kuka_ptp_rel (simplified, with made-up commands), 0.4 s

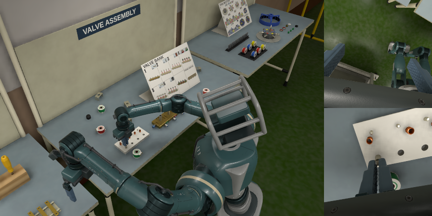R joints 85 5 -84 57 83 -93 64, 562 -18 876, -1 0 -100, -23 -97 0, 5. L joints -9 136 19 78 134 -103 6, 395 427 1188, 0 0 -100, 0 -100 0, 110. Torso joints 321. Base. Camera -115 796 2039, 36 -66 -66, -88 -48 0

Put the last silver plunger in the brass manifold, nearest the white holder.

R: PTP_REL {A1 0.44, A2 -0.01, A3 0.28, A4 0.05, A5 0.19, A6 -0.52, A7 0.05}
R: GRIP(0.0)
